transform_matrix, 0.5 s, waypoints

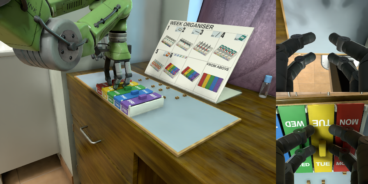R 428 29 59, -1 1 -100, 2 100 1, 20, tips 19 -18 147, 18 18 146, -18 18 147, -18 -18 146. L 460 231 114, 0 0 -100, 0 -100 0, 19, tips 18 18 147, 18 -18 147, -18 -18 147, -18 18 147. Base. Camera 81 -541 309, 57 73 -39, 80 -60 4
right matrix: -1.000 0.017 -0.007 0.428 0.017 1.000 0.014 0.029 0.007 0.014 -1.000 0.059; gripper: 0.020; thumb: 0.019 -0.018 0.147; index: 0.018 0.018 0.146; middle: -0.018 0.018 0.147; ring: -0.018 -0.018 0.146
left matrix: 1.000 -0.001 -0.002 0.460 -0.001 -1.000 -0.004 0.231 -0.002 0.004 -1.000 0.114; gripper: 0.019; thumb: 0.018 0.018 0.147; index: 0.018 -0.018 0.147; middle: -0.018 -0.018 0.147; ring: -0.018 0.018 0.147
base: 0.000 0.000 0.000

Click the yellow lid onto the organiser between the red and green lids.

right matrix: -1.000 0.016 -0.005 0.415 0.016 1.000 0.006 -0.009 0.005 0.006 -1.000 0.120; gripper: 0.045; thumb: 0.019 -0.030 0.147; index: 0.018 0.030 0.147; middle: -0.018 0.031 0.146; ring: -0.018 -0.030 0.146
left matrix: 1.000 -0.001 -0.002 0.461 -0.001 -1.000 -0.004 0.232 -0.002 0.004 -1.000 0.114; gripper: 0.020
